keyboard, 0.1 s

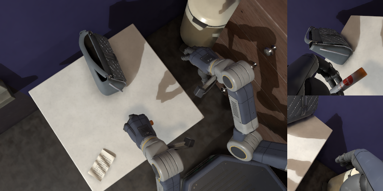R 178 976 308, 0 100 0, -58 0 81, 96, tips 15 -12 123, 21 106 124, 4 106 125, -13 107 122, -28 104 102. L -26 973 102, -30 95 1, 33 12 -94, 12, tips 15 -32 124, 23 -59 125, 6 -58 125, -10 -43 56, -22 -41 51. Camera 1610, 0 98 21, 100 0 0

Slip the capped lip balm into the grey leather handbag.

L> a2 r9 w4 e2 j2 x12
